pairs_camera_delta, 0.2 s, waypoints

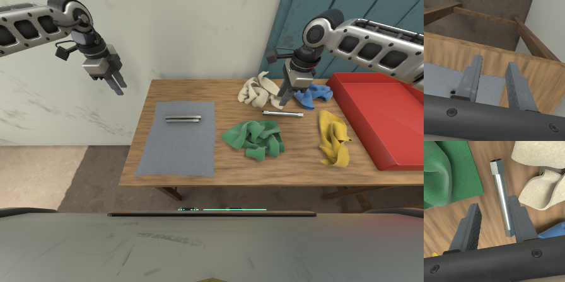R 251 -154 504, 0 48 88, 7 -88 48, 35. L -331 -193 514, 0 50 87, -1 -87 50, 30. Base. Head 0 60. Camera 1266, 0 -50 -87

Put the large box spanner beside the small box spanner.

R: position x=+29 y=+10 z=+31 rotation rx=-1.0 ry=+0.3 rz=+0.1 | L: position x=+0 y=+0 z=+0 | base forward=+0 left=+0 turn_left=+0.0
